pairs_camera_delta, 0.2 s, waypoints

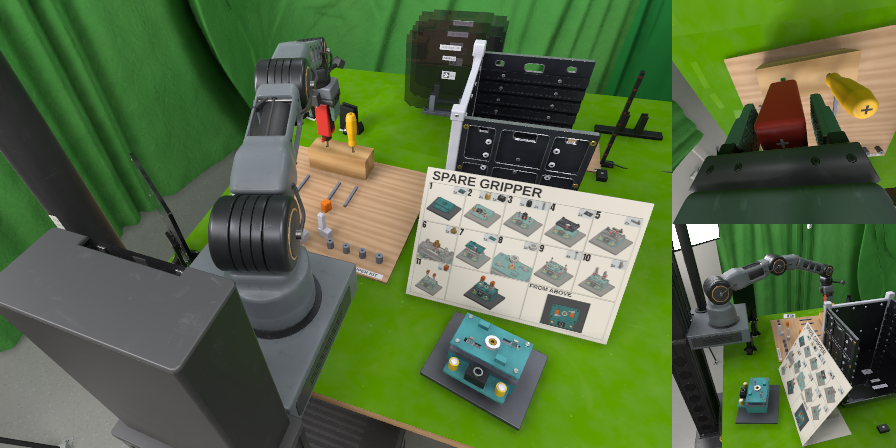R -33 -322 1238, 15 57 81, 91 25 -34, 60. Base. Camera 851, -7 -70 -71

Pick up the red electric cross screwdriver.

position x=+0 y=+0 z=+0 grip=-40 | base forward=+0 left=+0 turn_left=+0.0
